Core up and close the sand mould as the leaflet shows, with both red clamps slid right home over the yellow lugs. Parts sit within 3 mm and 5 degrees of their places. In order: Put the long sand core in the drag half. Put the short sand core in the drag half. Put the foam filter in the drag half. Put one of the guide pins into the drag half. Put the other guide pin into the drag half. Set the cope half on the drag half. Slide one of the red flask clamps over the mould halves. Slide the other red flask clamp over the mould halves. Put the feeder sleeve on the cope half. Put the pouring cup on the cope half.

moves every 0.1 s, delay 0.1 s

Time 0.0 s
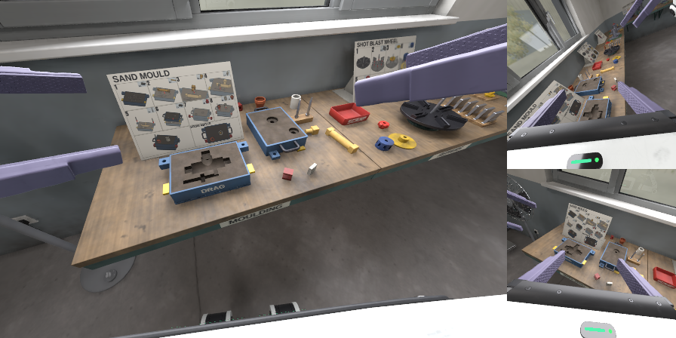C548 R542520305444551566576500565128e635537262 L452530300568529567560530426128e385582243 E494548

hold
R500497500e500497500 L500497500
R500490500e500490500 L500490500e500490500
R500483500e500483500 L500483500e500483500
R500481500e500480499 L500481500e501481500
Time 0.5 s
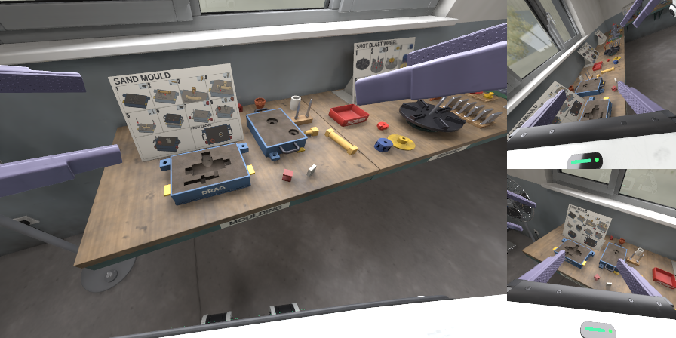C548 R542519305444550566576500565128e635538262 L452530300568529567560530426128e385583243 E494548

R500484500e500483499 L500484500e501484499
R500491500e500490499 L500491500e501491499
hold
R500500500
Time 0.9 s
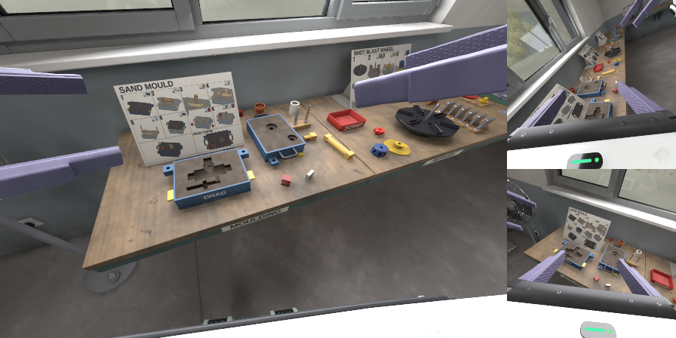C548 R542520305444551565576500565128e635537261 L452530300568529567560530426128e385582243 E494548

hold
hold
R505506505500500500460 L496510508498497500460
R510512511499501500460 L491520516495494500460
R513517515499501499460e499523498 L490524520494493500460
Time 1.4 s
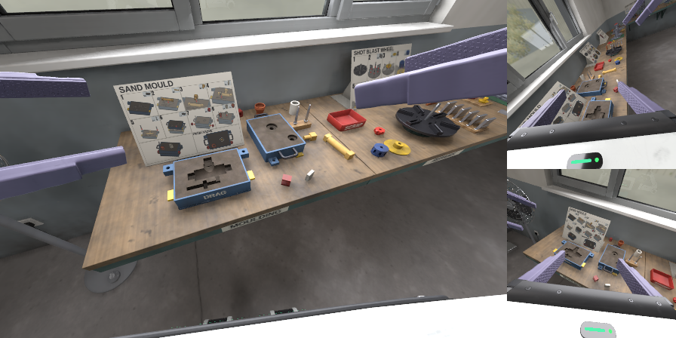C548 R544522308444551565576501565118e636539257 L450534304566531569563527427128e386584241 E494548

R515520517499502499460e490537516 L489525521494493500500
R517522519499502499460 L488527522494493500500
R522526523499503499476 L486531525493491500460
R526532527499503498500e487545496 L483538530491488500472
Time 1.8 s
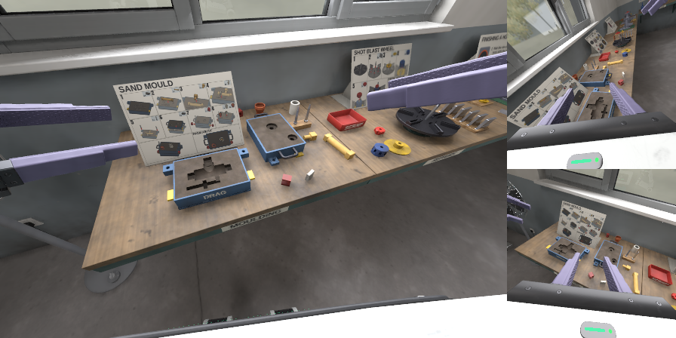C548 R550530315446552566577501563054e633552262 L445544312559537572570521431078e388587238 E494548

R529536531498504498500e487542490 L481542534490487500500
R530537532498504498500e486538488 L480543534490487500500e508509496
R529537531498504498500 L480543534490487500500
R529537531498504498500 L481543534490487500500
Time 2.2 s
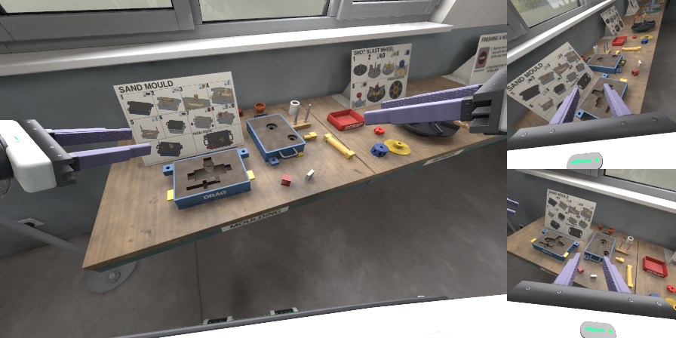C548 R563546328450555567580501559054e626572259 L437563327546548575581511443060e391591235 E494548

R530536532498504498500 L480542533490487500500
R529536532499503498500 L480541533490487500500
R529537531499503498500 L482538531491488500500e509504512
R529536532498504498500 L485534527493490500500e510505512
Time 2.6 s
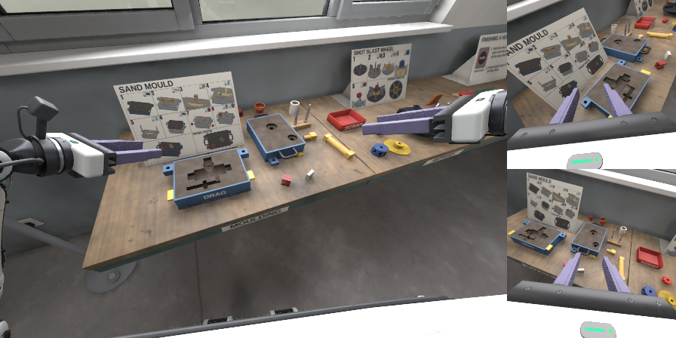C548 R576562342454558567583501556054e622582253 L429582341532559574591503458060e393593237 E494548

R529536532498504498500 L489524519495492500500
R529536532499504498500 L493515512497495500500
R529535531499504498500 L496507506498497500500
R529535532499504499500
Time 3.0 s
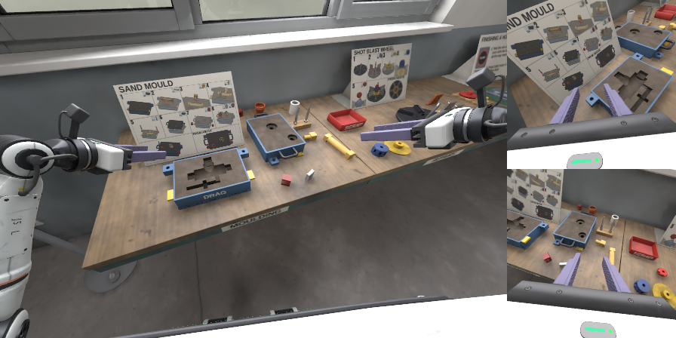C548 R589578355459561568586501551054e620585251 L425591349525564572594500467060e396594241 E494548

R528536532499503499500e494502511
R528536532499503498500e493501514
R524536530499503498500e493501514
R518537527499503499500e492503513 L500500501
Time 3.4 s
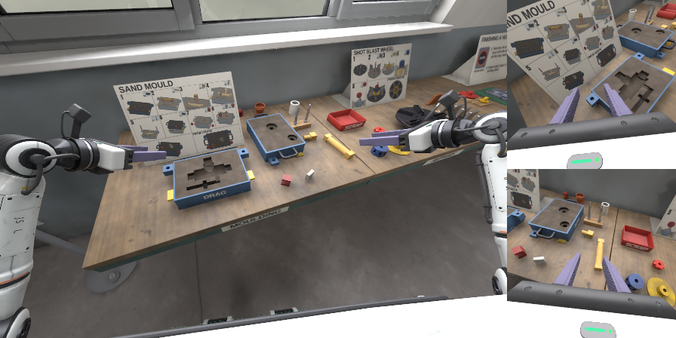C548 R601595369463563568588501548054e618585255 L424591349525565572595500468060e397594242 E494548

R511534521e491505510
R505528515500502499500e491505507
R501518509
R499510505
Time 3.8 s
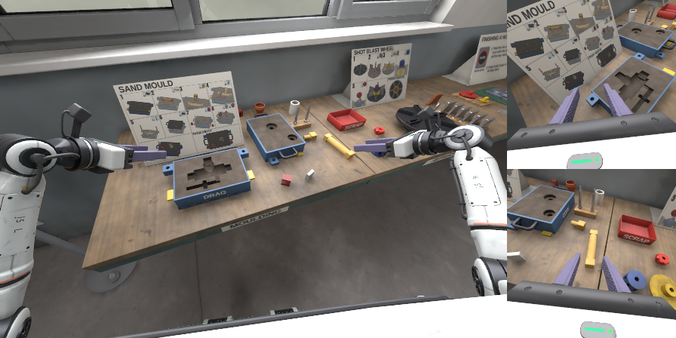C548 R605609377465564568589501546054e614587260 L424591349525565572595500468060e397594242 E494548

R499505502
hold
hold
R497508504
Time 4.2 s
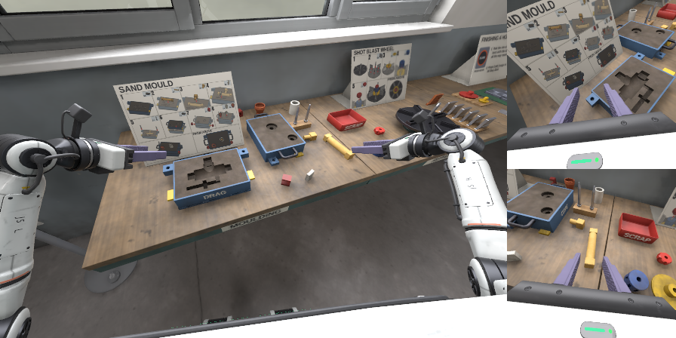C548 R605611377465564568589500545054e613588261 L424591349525565572595500468060e397594242 E494548

R495517508
R494521511 L500500500
R494520511
R495515508
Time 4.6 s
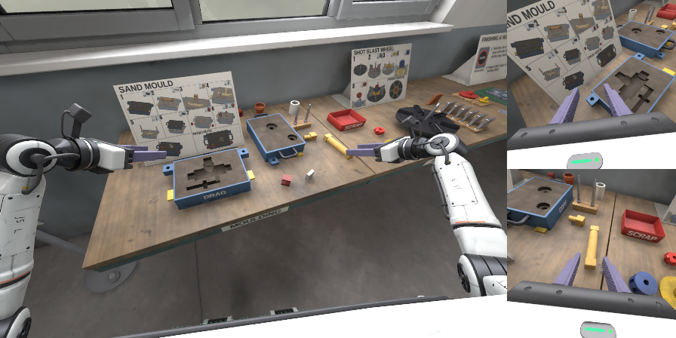C548 R603618381465564568589500545054e611589262 L424591349525565572595500468060e397594242 E494548

R497509505
R499504502
hold
hold
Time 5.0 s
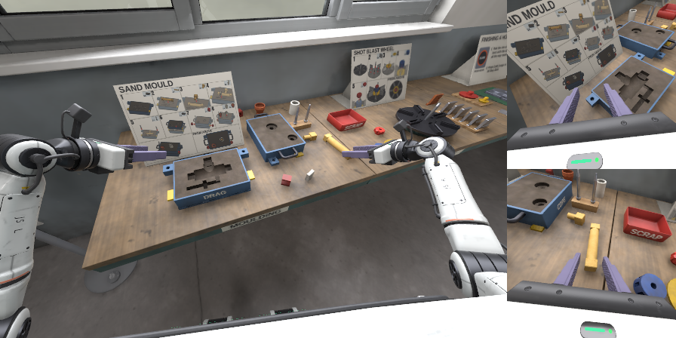C548 R602622383465564568589500545054e609590264 L424591349525565572595500468060e397594242 E494548

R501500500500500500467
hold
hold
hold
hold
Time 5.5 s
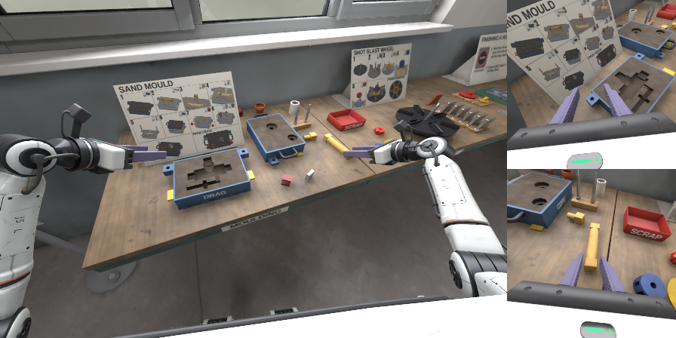C548 R602622383465564568589500545031e609589264 L424591349525565572595500468060e397594242 E494548

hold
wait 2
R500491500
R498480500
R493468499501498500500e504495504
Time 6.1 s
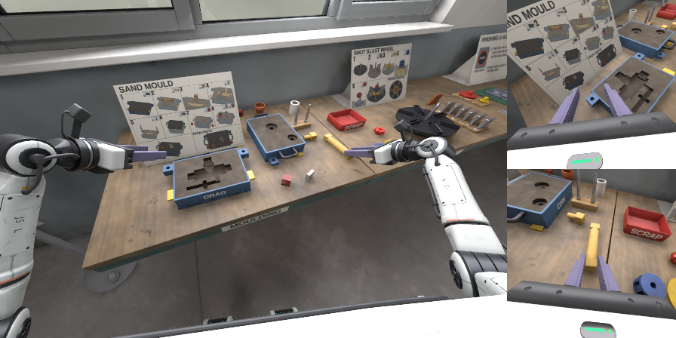C548 R602621382465565568589500545029e609589264 L424591349525565572595500468060e397594242 E494548

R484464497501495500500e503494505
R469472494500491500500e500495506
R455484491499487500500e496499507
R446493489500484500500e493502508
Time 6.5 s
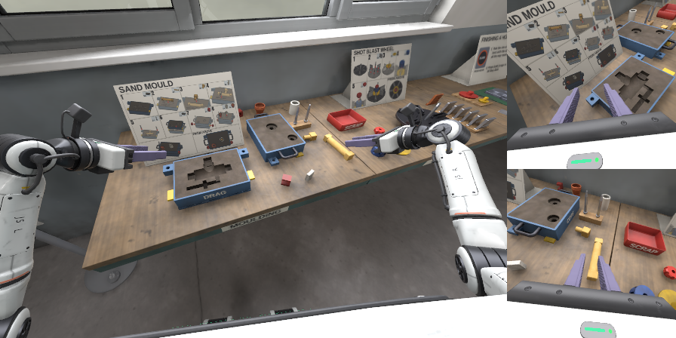C548 R594607381461564566586499551024e610587266 L424591349525565572595500468060e397594242 E494548

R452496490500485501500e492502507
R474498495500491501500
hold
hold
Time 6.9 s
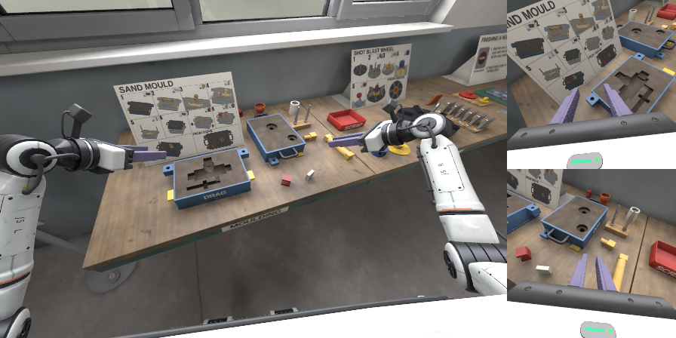C548 R576605378449564557574500567021e608588269 L424591349525565572595500468060e397594242 E494548

R515498498500505500533
R531495496500510500500
R545494493500513500500
R551497493500515500500e512500481
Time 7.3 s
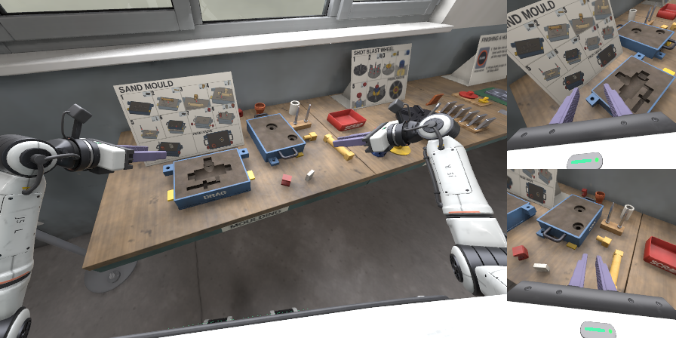C548 R583604377453564561579500561021e610587266 L424592349525565572595500468060e397594242 E494548

R546508497500514500500e505504484
R536519501500512500500
R520521503500507500500
R506515503500503500500
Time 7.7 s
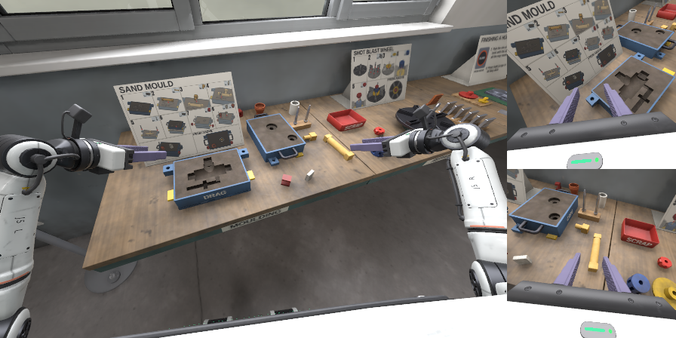C548 R602607375466564569590500544054e613588259 L424592349525564572595500468060e397594242 E494548

R500508502
hold
hold
R498508504
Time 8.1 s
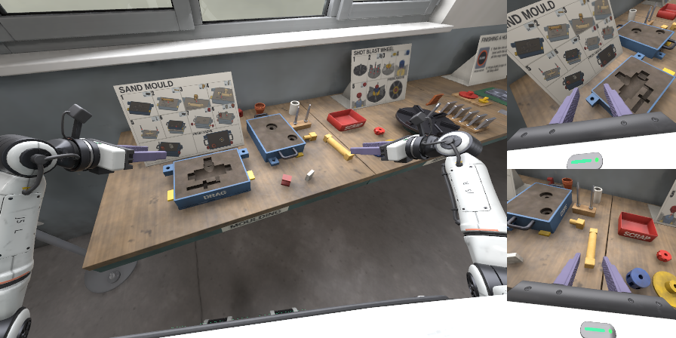C548 R604611376468564570591500542054e612589258 L424592349525565572595500468060e397594242 E494548

R495517508
R494522511
R495521511
R496515508
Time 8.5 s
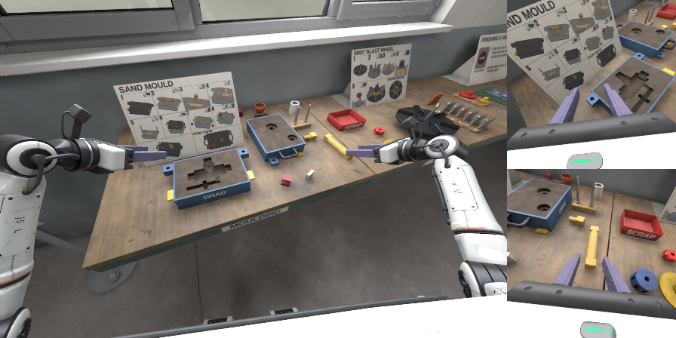C548 R602617379468564570591500542054e610590260 L424592349525565572595500468060e397594242 E494548

R498509505
hold
R500501500
R500500500500501500467
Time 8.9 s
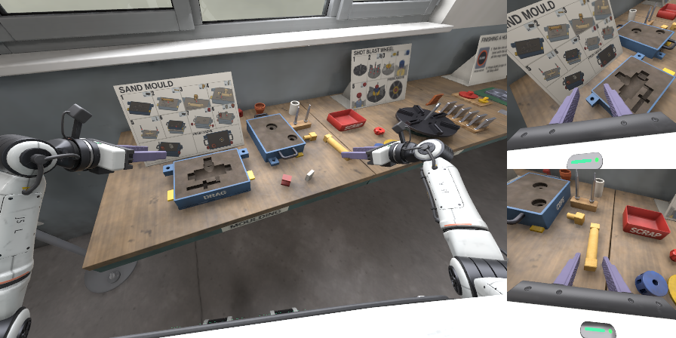C548 R601622382468564570591500542054e608591262 L424591349525565572595500468060e397594242 E494548

hold
R500500500500500500500
hold
hold
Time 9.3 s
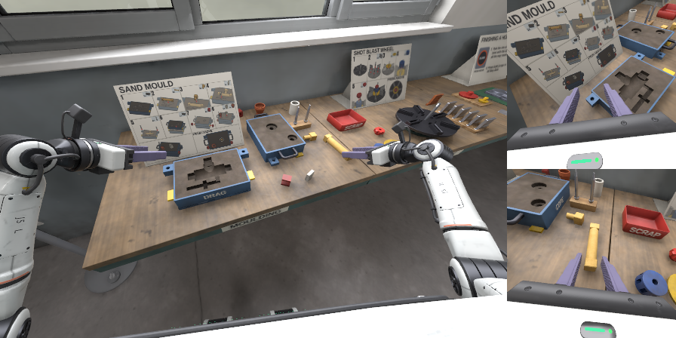C548 R601622382468564570591500541037e608591262 L424591349525565572595500468060e397594242 E494548

hold
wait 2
R500491500
R499481500
R493469499500498500500e503494505
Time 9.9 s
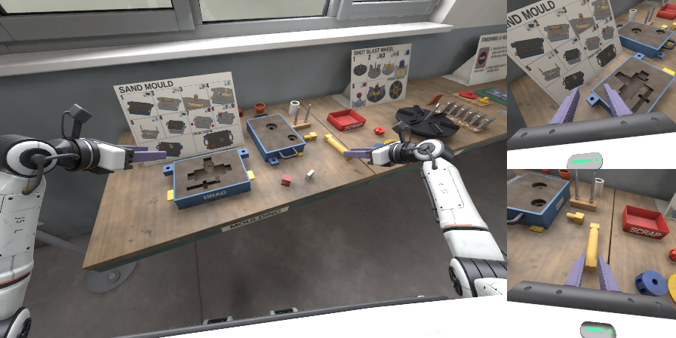C548 R601620381468565570591500541029e609590262 L424592349525565572595500468060e397594242 E494548

R484463497501495500500e503494507
R469470494501490500500e501496506
R455482491501486501500e497499506
R446491490500483501500e493501507
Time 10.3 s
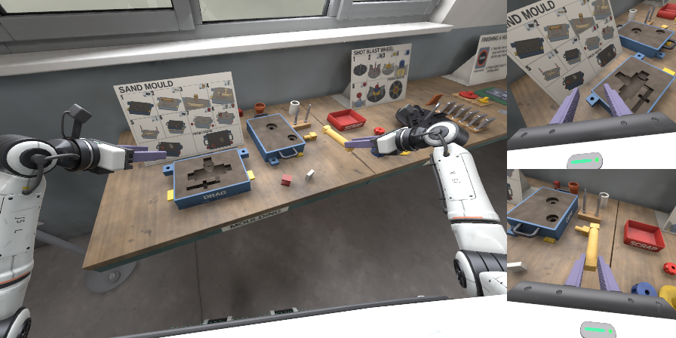C548 R594608380463565567587500549029e610588265 L424591349525565572595500468060e397594242 E494548

R443494489500482501500e491502510
R442495489501481500500e489502511
R443495488501481500500e487501513
R443495487500481501500e486500516
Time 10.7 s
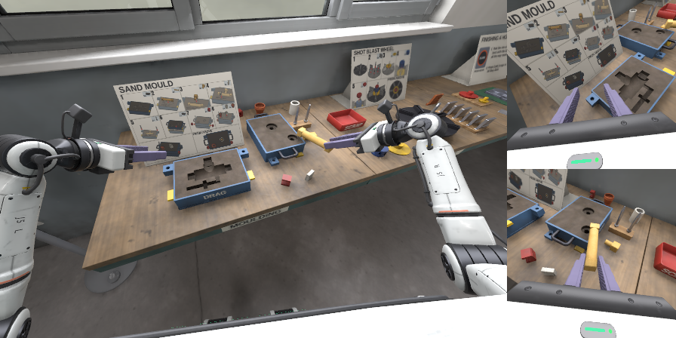C548 R569605375447565555571500570029e606589269 L424592349525565572595500468060e397594242 E494548

R444495487500481501500e484499517
R445495488500481501500e482498519
R445495488500481501500e480497520
R445495487501481501500e478496521
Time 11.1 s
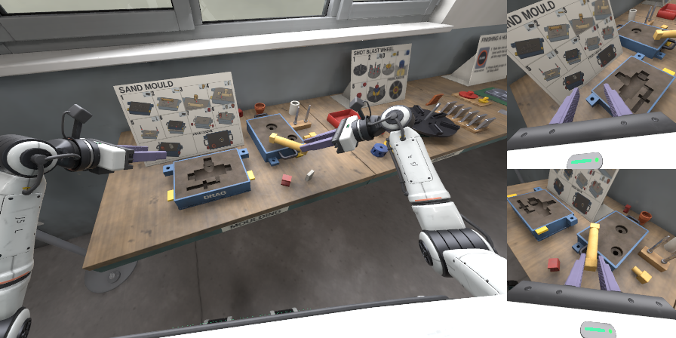C548 R541602369432565534545500589029e597588279 L424592349525565572595500468060e397594242 E494548

R446495487501481501500e475495521
R447495487500481500500e473493522
R446495487500481500500e471491522
R445495487500482501500e468489521
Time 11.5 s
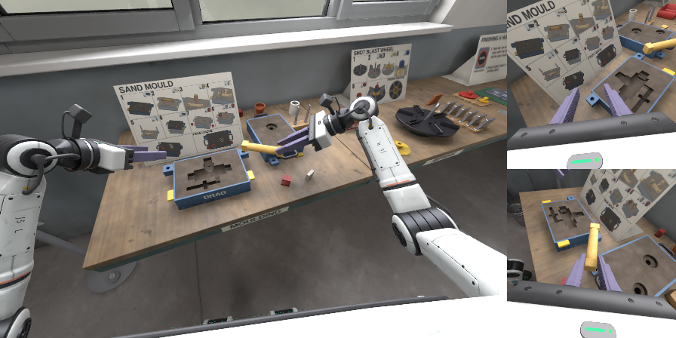C548 R520601364425565515520500598029e588585286 L424592349525565572595500468060e397594242 E494548

R446495487500482501500e466487521
R447495487500482501500e463484521
R447496488501482501500
R448499488501483500500
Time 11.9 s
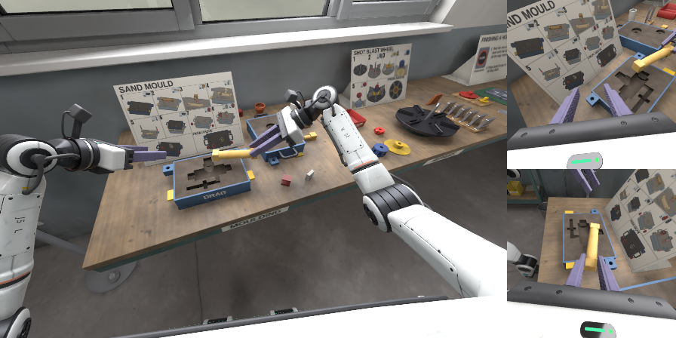C548 R496599358424564493491501600029e573579296 L424591349525565572595500468060e397594242 E494548

R453504489500485500500
R470513493500491501500
R487519497501496501500
R497517499
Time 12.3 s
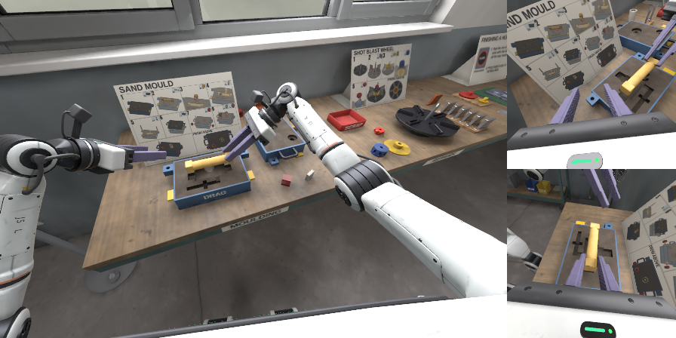C548 R477601353427565476469500595029e557570302 L424592349525565572595500468060e397594242 E494548

R499510500
hold
hold
hold
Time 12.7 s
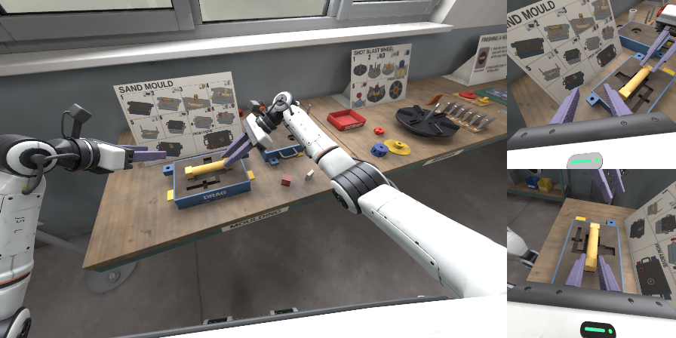C548 R476606353427564476468499595029e556571301 L424591349525565572595500468060e397594242 E494548

R501500500
R500502499499501501500
R500504498
R500504499
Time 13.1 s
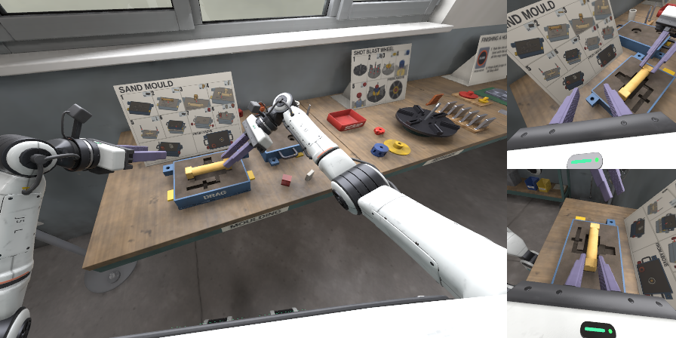C548 R476607352427564476469500595029e556572300 L424591349525565572595500468060e397594242 E494548

R500504500
R500505500
R500505500
R500504500
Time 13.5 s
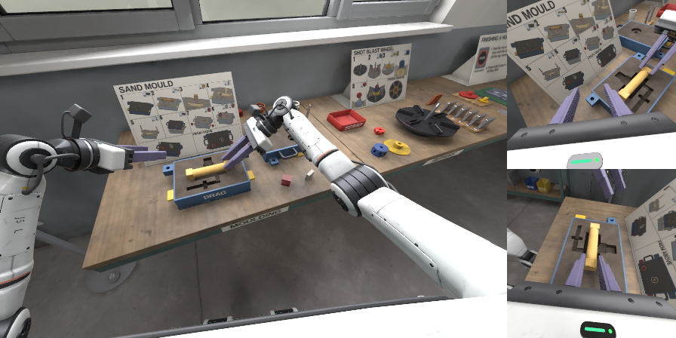C548 R476609352427564476469500595029e556573300 L424591349525565572595500468060e397594242 E494548

R500504500
R500505499
R500504499
hold
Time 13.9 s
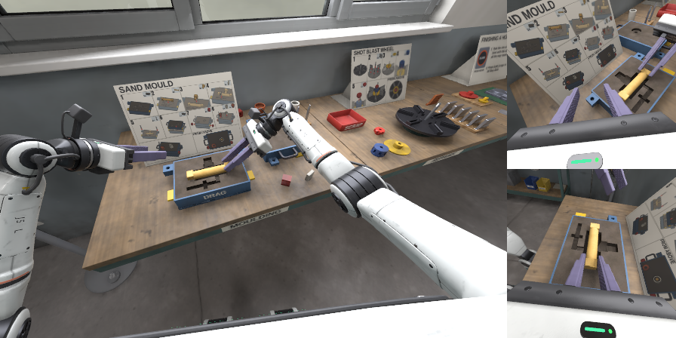C548 R476611352427564476469500595029e556573300 L424591349525565572595500468060e397594242 E494548

hold
R500501500500500500517
hold
hold
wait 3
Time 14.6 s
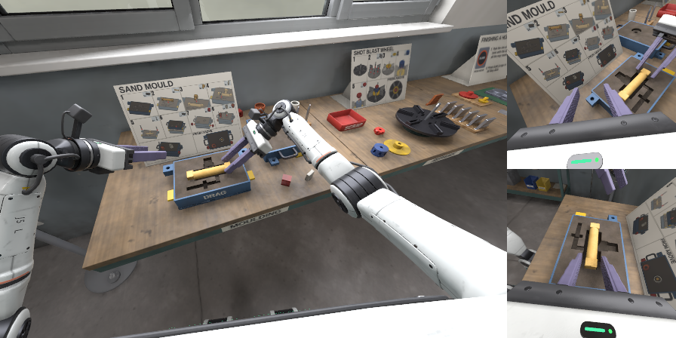C548 R476612352427564476469500595046e556573300 L424591349525565572595500468060e397594242 E494548

R503494501 L504499500500502500494
R508486503 L512498499500505500500
R515477504500502500500 L525496498500509500500
R523471504499504500500e517502499 L539494497500514500500
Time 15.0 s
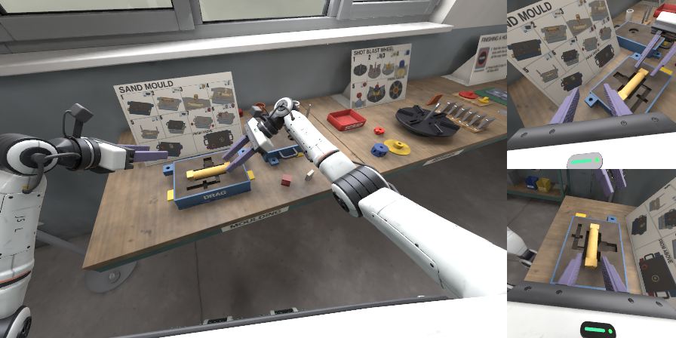C548 R478609353427564476469500595046e557573300 L427591349527565571593500464060e397594242 E494548

R529474503499509500514 L547493496500518500500
R531484500500515500500 L549493496500519500500
R532491497500518500500 L549492495500519500500e512497522
R532494495500518500500 L549492495500519499500
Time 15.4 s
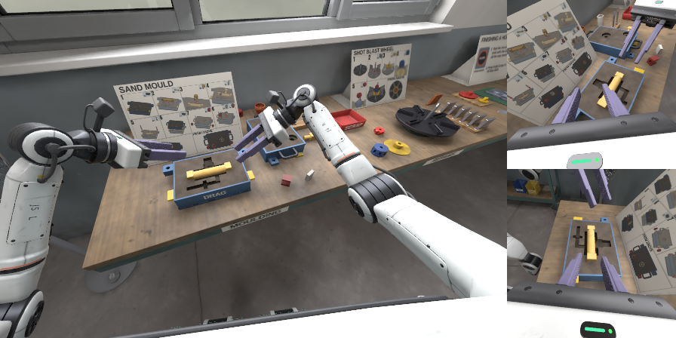C548 R489599354425564487483500599046e569578297 L446588347543565563582500443054e399592249 E494548

R532495496499518500500 L547493495500519499500
R531495497499519501500e526519475 L544493495500518500500
R531494497500519501500e523517474 L539493496500515500500
R531495496500518500500e522514475 L531495496500512500500
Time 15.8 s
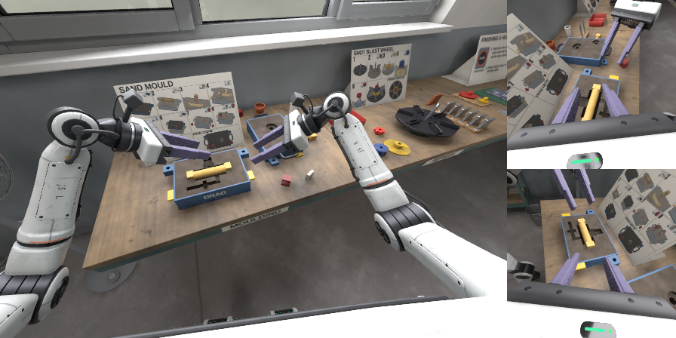C548 R503596353424564510513500599060e583588286 L466585345559565548563500422054e405590260 E494548

R531495497500518500500 L522497497500509500500
R531495497499519500500 L514498498500505499500
R531495497499519500500 L507499499500502499500
R532495497500518500500
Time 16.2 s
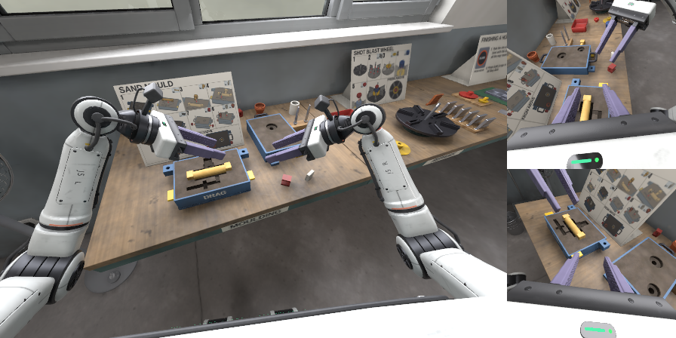C548 R518594351430564531541500591060e593593275 L477584344565565539551500414054e409588265 E494548

R533495497500518500500e513506478
R533495496500519500500e511506479
R533495496500519500500e511505480 L500500500
R535495496500519500500e510503481
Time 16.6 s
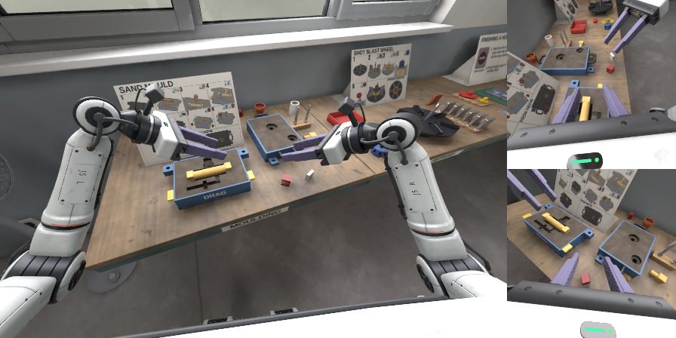C548 R532591350442564550565500576060e599596265 L477584344566564539551500414054e409588265 E494548

R534495496500518499500e507502484
R530496496500516499500
R523497497500512500500
R516498498499508500500
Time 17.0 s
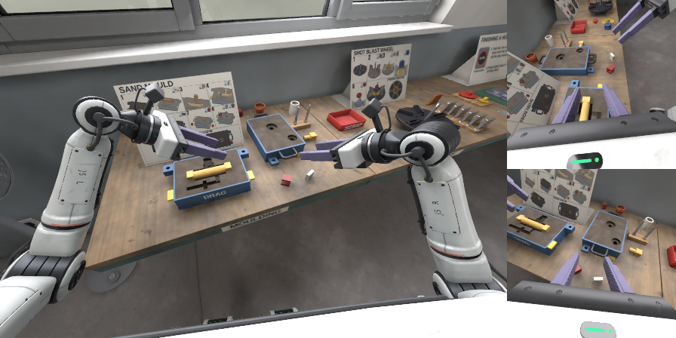C548 R547589348458564564583500555060e603597257 L478584344566564539551500414054e409588265 E494548

R509499499499504500500
hold
hold
hold
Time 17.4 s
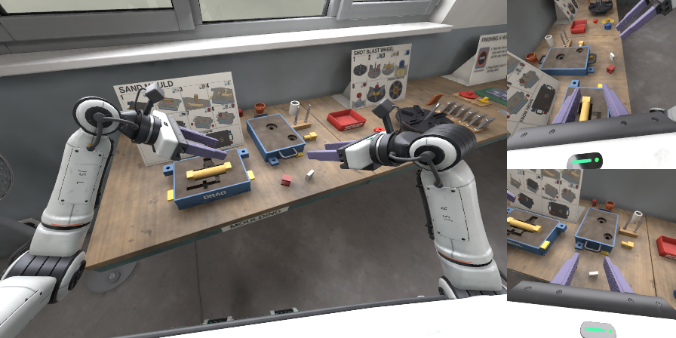C548 R551589347462564567587501549060e604597256 L478584344566564539551500414054e409588265 E494548

B500500498
B500500491
B500500482
B500500472
R501500500 L501500500500501500500 B500500463
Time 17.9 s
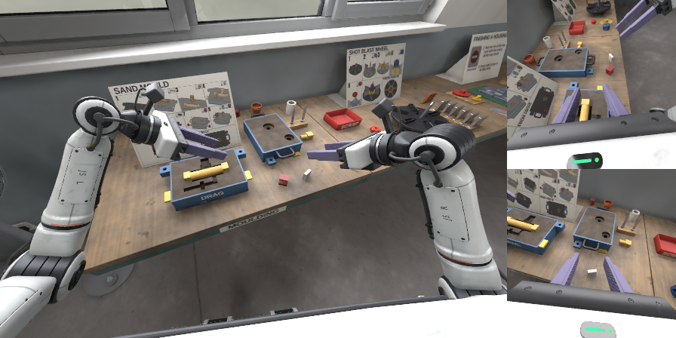C548 R551589347462564567587501549060e604597256 L478584344566564539551500414054e409588265 E494548

R501500500500501500500 B500500454
R501500499 B500500446
L501500500 B500500440
R501500500 B500500434
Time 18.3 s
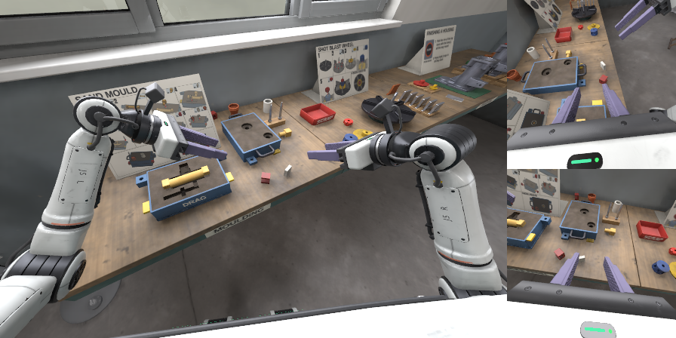C548 R552589347463564567588501548060e604597255 L478584344566564538550500413054e409588265 E494548

B500500429
B500500425
B500500422
L501500500 B500500420
